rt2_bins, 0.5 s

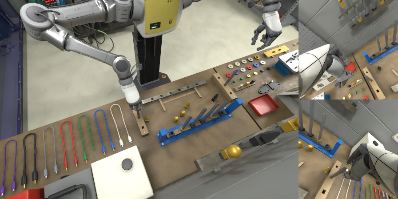R 538 -323 1033, 0 1 -100, 100 -1 0, 16, tips 15 28 134, 17 73 136, 7 47 80, -11 43 71. L 539 330 1202, 0 0 -100, -100 0 0, 12, tips 15 -31 134, 17 -70 135, 7 -47 80, -11 -43 72. Base. Camera 879 -390 1727, -44 18 -88, 38 92 0

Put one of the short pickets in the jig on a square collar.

0 128 128 108 128 128 128 248 129 136 128 128 121 128 128 128 128 128 128 128 128 128 128 128 128 128 228 128 128 128 128 128 128 128 128 128 128 128 128 128 128 128
